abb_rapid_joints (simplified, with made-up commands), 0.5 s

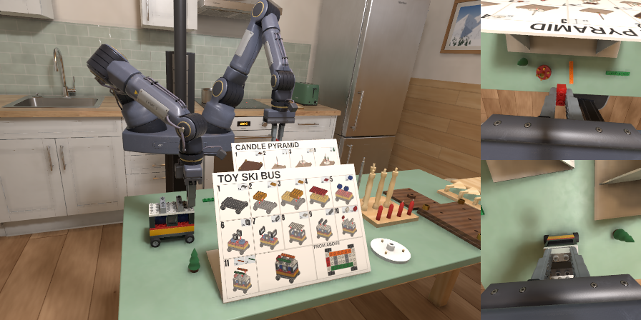R joints -7 74 31 70 -57 63 -39, 537 34 884, 0 0 -100, 99 10 0, 30. L joints 28 6 0 126 -27 42 -1, 298 365 1000, 0 1 -100, 12 -99 0, 14. Torso joints 595. Base. Camera 1311 12 1298, -92 20 -34, 18 98 6
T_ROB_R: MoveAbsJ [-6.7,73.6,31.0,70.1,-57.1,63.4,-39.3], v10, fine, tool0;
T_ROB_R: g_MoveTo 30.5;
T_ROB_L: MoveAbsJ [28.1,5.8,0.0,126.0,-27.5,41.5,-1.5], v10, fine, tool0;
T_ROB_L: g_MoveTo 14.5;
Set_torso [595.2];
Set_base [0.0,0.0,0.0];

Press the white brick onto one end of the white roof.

T_ROB_R: MoveAbsJ [-6.7,73.5,31.0,70.2,-57.1,63.3,-39.2], v10, fine, tool0;
T_ROB_R: g_MoveTo 0.0;
T_ROB_L: MoveAbsJ [24.6,7.1,2.0,126.7,-28.9,41.4,3.9], v60, fine, tool0;
T_ROB_L: g_MoveTo 0.4;
